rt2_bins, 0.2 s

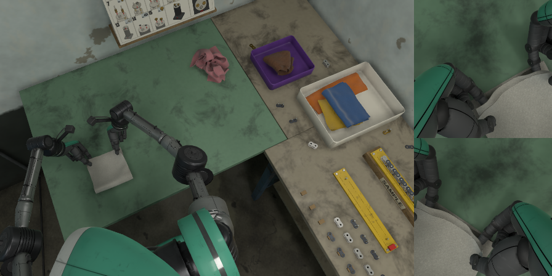R 553 -54 849, -61 30 -74, 79 16 -59, 7, tips 15 31 124, 15 62 126, 7 43 74, -10 40 66, -22 39 59. L 554 54 852, -61 -30 -73, -79 15 59, 7, tips 15 -32 124, 16 -62 126, 7 -44 74, -10 -40 67, -21 -39 60. Base. Camera -18 -180 2042, 35 -17 -92, -44 -90 0

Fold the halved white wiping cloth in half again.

0 137 128 128 128 128 128 237 128 128 128 128 128 128 128 128 128 128 128 128 128 128 128 137 128 128 128 128 128 238 128 128 128 128 128 128 128 128 128 128 128 128 128 128 128 128 128 128
